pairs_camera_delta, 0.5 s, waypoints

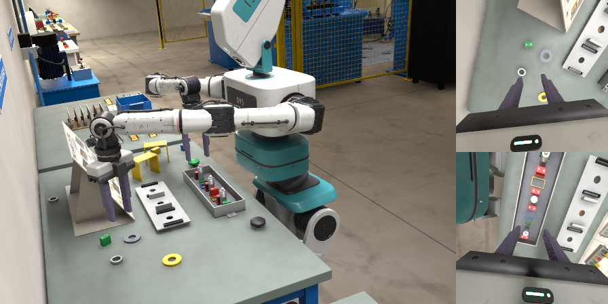R -111 12 1703, 8 93 36, -88 24 -42, 62. L -305 170 1317, 8 93 37, 58 -34 74, 50. Base. Camera 1606, -8 -93 -37

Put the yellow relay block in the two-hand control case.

R: position x=-96 y=-57 z=+164 rotation rx=-0.1 ry=-9.5 rz=-3.6 | L: position x=+0 y=+0 z=+0 | base forward=+0 left=+0 turn_left=+0.0
